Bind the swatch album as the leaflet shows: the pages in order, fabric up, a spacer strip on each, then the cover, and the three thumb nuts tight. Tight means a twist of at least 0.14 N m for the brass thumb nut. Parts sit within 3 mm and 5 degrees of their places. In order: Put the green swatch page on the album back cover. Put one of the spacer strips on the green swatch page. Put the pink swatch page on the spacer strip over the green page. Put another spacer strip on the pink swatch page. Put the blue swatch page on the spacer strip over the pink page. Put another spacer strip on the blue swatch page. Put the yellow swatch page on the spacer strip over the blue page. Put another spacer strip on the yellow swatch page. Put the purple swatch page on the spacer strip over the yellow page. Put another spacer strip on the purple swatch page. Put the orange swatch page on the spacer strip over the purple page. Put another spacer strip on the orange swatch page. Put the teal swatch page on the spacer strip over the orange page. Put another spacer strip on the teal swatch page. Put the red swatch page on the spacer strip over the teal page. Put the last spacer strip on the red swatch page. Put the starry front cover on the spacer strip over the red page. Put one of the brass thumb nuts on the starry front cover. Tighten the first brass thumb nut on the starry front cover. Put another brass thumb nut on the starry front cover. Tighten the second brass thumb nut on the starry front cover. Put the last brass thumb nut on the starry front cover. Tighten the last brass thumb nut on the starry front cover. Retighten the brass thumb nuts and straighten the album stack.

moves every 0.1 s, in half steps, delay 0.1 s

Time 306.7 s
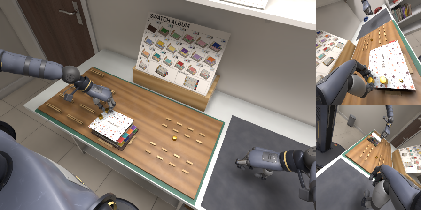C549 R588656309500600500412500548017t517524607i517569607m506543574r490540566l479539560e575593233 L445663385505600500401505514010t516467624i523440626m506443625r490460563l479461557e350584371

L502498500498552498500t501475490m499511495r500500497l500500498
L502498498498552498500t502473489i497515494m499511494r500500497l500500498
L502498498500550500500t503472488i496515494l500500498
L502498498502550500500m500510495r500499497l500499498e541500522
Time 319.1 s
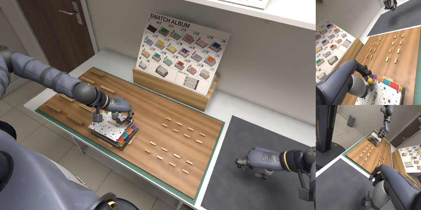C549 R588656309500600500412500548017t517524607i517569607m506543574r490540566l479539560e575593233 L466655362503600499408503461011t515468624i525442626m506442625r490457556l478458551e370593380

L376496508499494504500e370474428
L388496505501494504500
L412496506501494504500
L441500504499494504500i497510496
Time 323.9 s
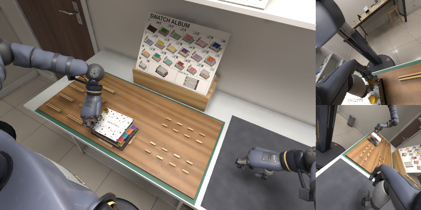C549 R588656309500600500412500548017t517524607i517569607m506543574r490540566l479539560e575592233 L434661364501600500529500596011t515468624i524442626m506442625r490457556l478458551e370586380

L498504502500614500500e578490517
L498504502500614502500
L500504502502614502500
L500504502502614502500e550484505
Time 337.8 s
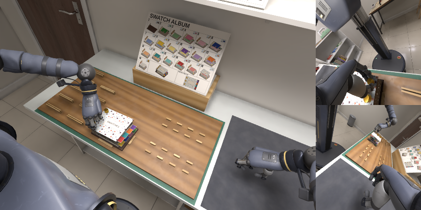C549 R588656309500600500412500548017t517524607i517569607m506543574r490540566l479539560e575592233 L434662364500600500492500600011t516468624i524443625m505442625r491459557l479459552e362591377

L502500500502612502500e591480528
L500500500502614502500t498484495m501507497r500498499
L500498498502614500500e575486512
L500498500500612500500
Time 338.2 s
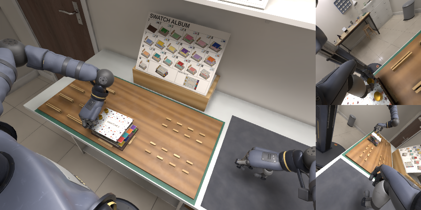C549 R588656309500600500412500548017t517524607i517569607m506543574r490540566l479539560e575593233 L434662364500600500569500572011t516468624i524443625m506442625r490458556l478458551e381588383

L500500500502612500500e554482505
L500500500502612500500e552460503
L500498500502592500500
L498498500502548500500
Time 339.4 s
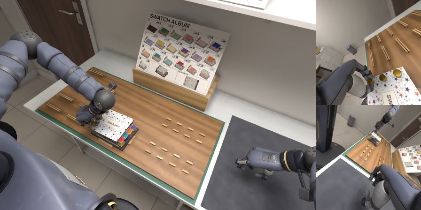C549 R588656309500600500412500548017t517524607i517569607m506543574r490540566l479539560e575593233 L434662364500600500597500475013t514470625i524443626m507441626r490457556l478458551e394581385

L500496500500446500500t500503500i500496500m500496500e488504500
L500500500498424500500t500504500i500493500m500494500r500501502l500501501
L500500500500408500500t500502500r500503503l500502503e470512500
L500500500500400500500t501500500r500502506l501502506
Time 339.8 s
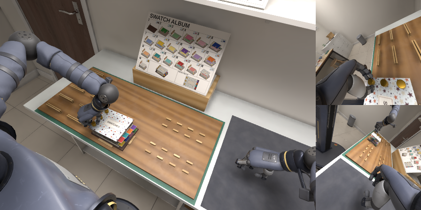C549 R588656309500600500412500548017t517524607i517569607m506543574r490540566l479539560e575592233 L434661364500600500599500512021t514473625i524438625m507436626r490457556l478458551e392582385

L500500500500398498500i499499500r500500504l500501504e446510495
L498500500500398498500t501499500r500500503l500500502
L500500500500396500500r500500502l500500502e429504488
L500500500500396500500r500500502
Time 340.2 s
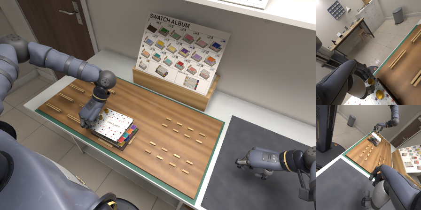C549 R588656309500600500412500548017t517524607i517569607m506543574r490540566l479539560e575592233 L434661364500600501563500577024t515473624i524434625m507433626r490459562l478460556e381585383

L500498500500398498500r500500502
L498498500500398498500r500500502l501500501e407502467
L498500500500396498500r500500502
L498502498500396498500e411494456
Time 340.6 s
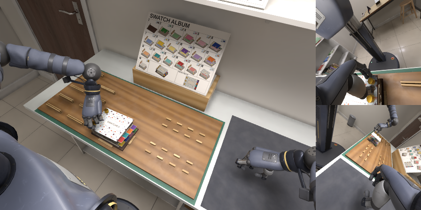C549 R588656309500600500412500548017t517524607i517569607m506543574r490540566l479539560e575593233 L434661364499600500490500600024t515473624i523434625m507433626r490459564l478460558e364586378

L498502498500396498500r500501501l500501501
L500500500500398498500
L500500500500408498500
L500500498502416498500
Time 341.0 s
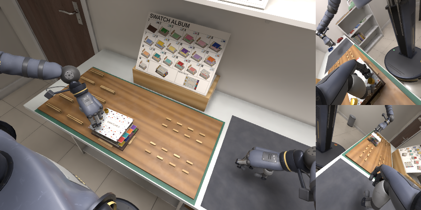C549 R588656309500600500412500548017t517524607i517569607m506543574r490540566l479539560e575592233 L434662365499600499423500563024t515473624i523434625m507433626r490460566l479461559e346585368

L500500498502422500500
L500498498500428500500
L500498498500432498500
L500500498500432500500e481520477
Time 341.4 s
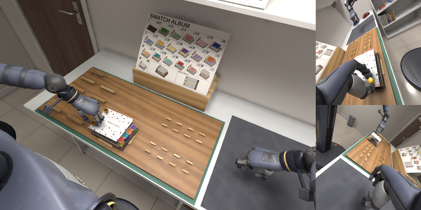C549 R588656309500600500412500548017t517524607i517569607m506543574r490540566l479539560e575592233 L434662365499600500400499509024t515473624i523434625m507433626r490460566l478461559e337586360

L500502498500432500500
L500504500500436500500
L502500502502448498500
L502500502502466498500
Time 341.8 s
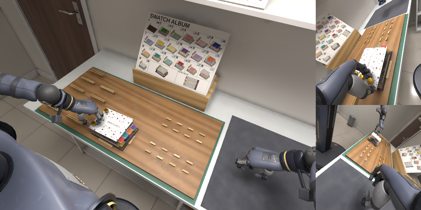C549 R588656309500600500412500548017t517524607i517569607m506543574r490540566l479539560e575592233 L434662364500600499410499457024t515473624i523434625m507433626r490460566l478461559e335590358

L502500500500484500500
hold
hold
L500500500500484500500t500495500i500505500m500506499
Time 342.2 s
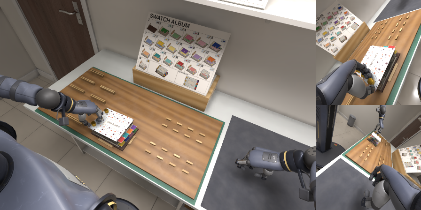C549 R588656309500600500412500548017t517524607i517569607m506543574r490540566l479539560e575592233 L434662364500600500415500447024t515473624i523434625m507433626r490460566l478461559e336591358

L500500502500472500500
L500500500502484500500t500495500i500506500m500506500
L500500500502506500500t500500499i500506500m500505500
L500500498500534500500i500506500m500505500
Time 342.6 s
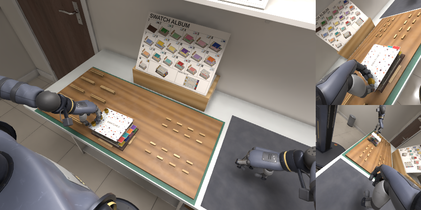C549 R588656309500600500412500548017t517524607i517569607m506543574r490540566l479539560e575592233 L434662364500600500422500437016t515470625i524439626m507439625r490460566l478461559e337592360

L498502498500556502500t501494499i500502499m499502499
L498502498500564500500t501487498i499504498m499503498r500499498l500500498
L498500498498564500500t501481495i498507496m499506496r500500497l501500497
L500500500498564500500t501482494i498509496m500507496r500500497
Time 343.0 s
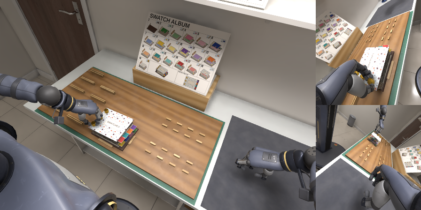C549 R588656309500600500412500548017t517524607i517569607m506543574r490540566l479539560e575592233 L434662364499600500405499468013t516469624i524440626m506441625r490460566l478461559e335590357

L502500500500564498500t500484494i498510496m500508496r500500497l501499497
L502498500500566498500t500485495r500500497
L502498500500568500500m500507497r500500497l501499498e527494528
L500498500500574500500t500484495r500500497l500500498
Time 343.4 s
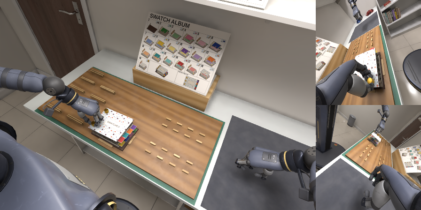C549 R588656309500600500412500548017t517524607i517569607m506543574r490540566l479539560e575592233 L434662364500600500402500521011t516467624i524440625m506441625r490460561l479460555e338588361

L500498500500588500500
L500500500498602500500r500499497l500500498e569506554
L500500500498610500500
L500500500500612500500
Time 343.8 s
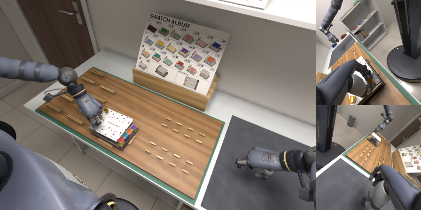C549 R588656309500600500412500548017t517524607i517569607m506543574r490540566l479539560e575592233 L434662364500600500430500571011t516467624i524441625m506441625r490460558l479460553e347589369

L500500500500614500500t499484495r499499499l500499499e596502549
L498498500500614502500
L498500500502612502500
L500500500502612500500r500499499l500499499e587488528
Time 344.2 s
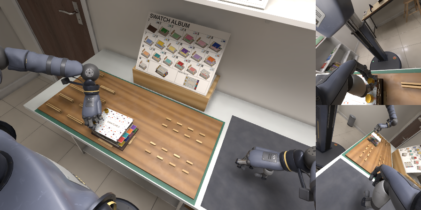C549 R588656309500600500412500548017t517524607i517569607m506543574r490540566l479539560e575592233 L434662364501600499507500600011t515467624i524441625m506441625r490459557l478459552e366589379

Re500502500 L498498500502614500500
L498498500502614502500
L498500500502612502500
L498500500502612502500e556488505
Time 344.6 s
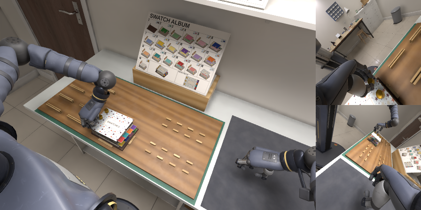C549 R588656309500600500412500548017t517524607i517569607m506543574r490540566l479539560e575592233 L434662364501600499585500553011t515468624i524441625m506441625r490458556l478458551e387587384

L498500500502612500500e548474504
L498500500502602500500e540460501
L498498500500562502500
hold
